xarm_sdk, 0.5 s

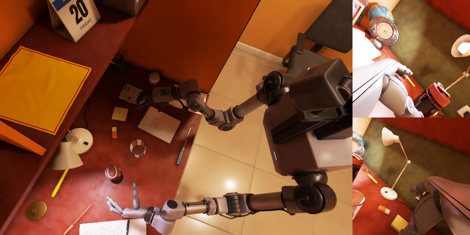R 577 -235 193, 48 10 -87, 88 -2 48, 96, tips 15 -12 123, 26 105 124, 5 106 125, -16 106 122, -40 102 103. L 705 137 137, 42 -89 -17, -90 -43 0, 96, tips 15 12 123, 26 -105 124, 5 -106 125, -16 -106 122, -40 -102 103. Base. Camera 616 215 1125, -16 -39 -91, -99 8 14
right.set_servo_cartesian([576.8, -234.9, 193.5, 151.0, -5.6, 91.7])
right.set_gripper_position(850)
right.move_thumb(15.0, -12.0, 123.1)
right.move_index(25.9, 105.4, 124.4)
right.move_middle(5.0, 106.2, 125.3)
right.move_ring(-16.1, 106.2, 121.7)
right.move_little(-39.7, 102.0, 103.2)
left.set_servo_cartesian([705.3, 136.6, 136.8, 179.0, -80.2, -63.6])
left.set_gripper_position(850)
left.move_thumb(15.0, 12.0, 123.1)
left.move_index(25.9, -105.5, 124.4)
left.move_middle(5.0, -106.2, 125.3)
left.move_ring(-16.1, -106.3, 121.7)
left.move_little(-39.7, -102.0, 103.2)
base.move(0.0, 0.0, 0.0)

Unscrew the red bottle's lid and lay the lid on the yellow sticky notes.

right.set_servo_cartesian([576.8, -234.9, 185.5, 151.0, -5.6, 91.7])
left.set_servo_cartesian([705.3, 136.5, 129.1, 179.0, -80.3, -63.6])
base.move(0.1, 0.2, 0.0)
